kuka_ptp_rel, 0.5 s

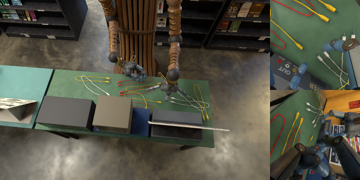R joints 10 -21 -20 114 56 -62 -16, 476 103 926, 38 85 -37, 85 -15 51, 0, tips 0 16 154, 19 0 179, 0 -24 111, -20 0 179. L joints 57 15 -60 107 14 -113 4, 579 290 896, 0 0 -100, -100 6 0, 62, tips 0 41 174, 146 0 157, 0 -41 174, -146 0 157. Torso joints 499. Base. Camera 1098 121 2061, -41 -6 -91, -9 100 -3

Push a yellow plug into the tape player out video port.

R: SET_thumb({thumb_x 0.0, thumb_y 0.3, thumb_z -1.6})
L: GRIP(129.4)
L: SET_thumb({thumb_x 0.0, thumb_y 27.8, thumb_z 0.0})
L: SET_middle({middle_x 0.1, middle_y -30.5, middle_z 2.0})
